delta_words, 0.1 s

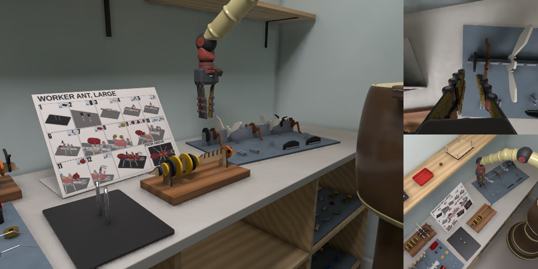R 20 184 1184, 1 100 -1, 80 0 60, 25. Base. Camera 338, 0 23 97, 100 0 0

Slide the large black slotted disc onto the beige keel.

R left 1 down 8 away 15 cw 4 B500500500
